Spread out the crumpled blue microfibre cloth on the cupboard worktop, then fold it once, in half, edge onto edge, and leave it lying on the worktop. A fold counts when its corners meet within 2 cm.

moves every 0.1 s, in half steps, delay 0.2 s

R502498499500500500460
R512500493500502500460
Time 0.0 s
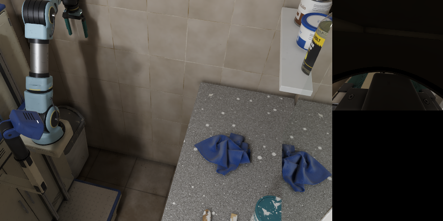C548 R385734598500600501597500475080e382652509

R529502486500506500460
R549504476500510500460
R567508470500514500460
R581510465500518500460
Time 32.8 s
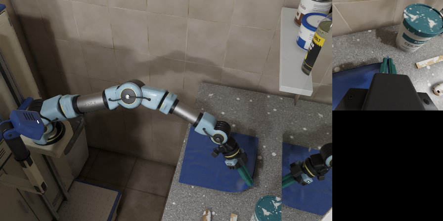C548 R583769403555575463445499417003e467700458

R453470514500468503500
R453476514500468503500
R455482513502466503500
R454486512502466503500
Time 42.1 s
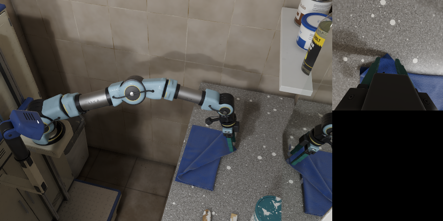C548 R576782454526596492471500404044e470712468

R500512500
R500506500
hold
R497502500
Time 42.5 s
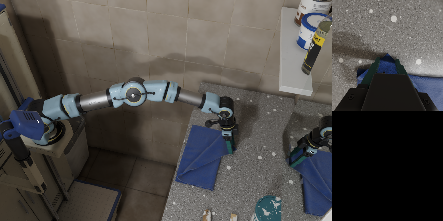C548 R576785454526596492471500404044e470713468

hold
hold
R497500500500500500490
R497500500500500500490
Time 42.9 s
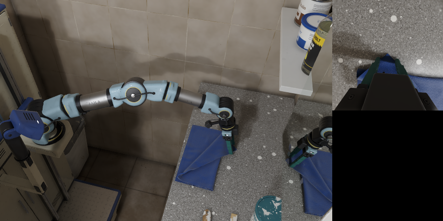C548 R576785454527596492471500404044e470712469

R500502500500500500490
R500500500500500500490
R497500500498500501490
R497502500498500501490
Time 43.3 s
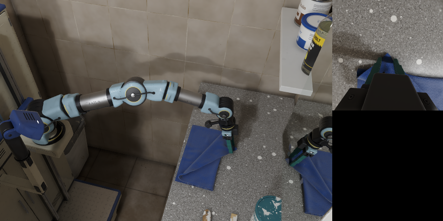C548 R576785454527596492471500404029e470712469

R499500498500500500490
R499500498500500500492
R499500498500500500493
hold
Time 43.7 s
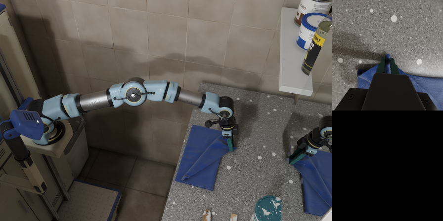C548 R576785454527596492472500404010e470713469

hold
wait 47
R497498500
R494486502
R494474505
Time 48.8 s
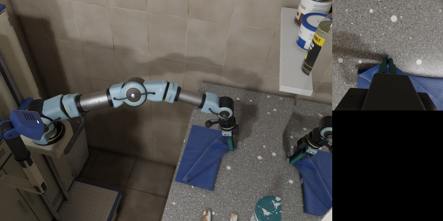C548 R576785454526596492472500404006e470712469

R492470506
R492474503
R494482502
hold
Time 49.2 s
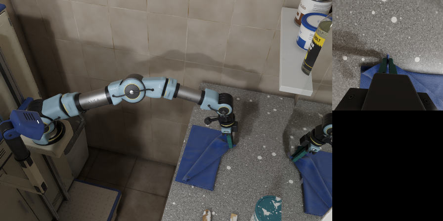C548 R575780455527596492472500404006e469708470

hold
R500498500
hold
hold
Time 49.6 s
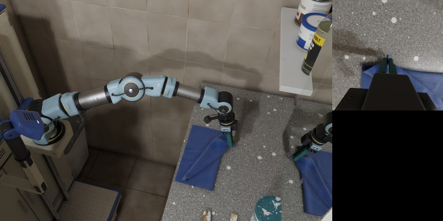C548 R574779455526596492472500404006e469708470

R494480502500504500500
R489460505499510498500
R481442511496514495500
R475436516496520495500e469448545
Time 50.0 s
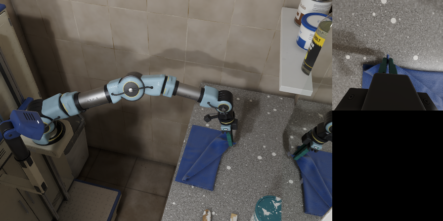C548 R574775456527596491468500405006e467705472

R465438523495524494500
R457446529492528493500
R452458533492530493500
R449474532492530493500
